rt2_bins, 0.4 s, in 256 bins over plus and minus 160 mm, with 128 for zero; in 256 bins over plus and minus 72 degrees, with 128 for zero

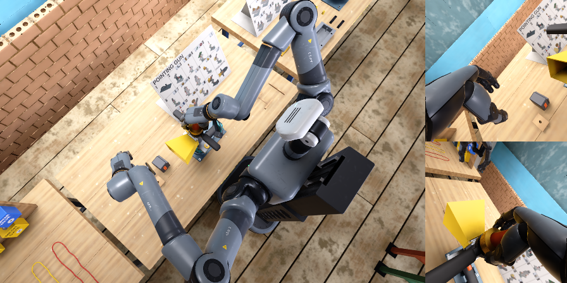R 392 92 324, 0 0 -100, 87 50 0, 52, tips 16 12 124, 27 81 125, 6 80 125, -13 40 66. L 471 369 333, 0 -1 -100, -94 34 0, 53, tips 16 -12 124, 27 -81 125, 6 -81 125, -13 -40 66. Base. Camera 111 330 1302, 19 -23 -96, -77 -63 0

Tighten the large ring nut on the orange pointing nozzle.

0 129 128 128 128 128 57 165 128 136 127 127 123 127 128 123 127 128 128 125 128 128 128 128 128 128 114 128 128 128 128 128 128 128 128 128 128 128 128 128 128 128
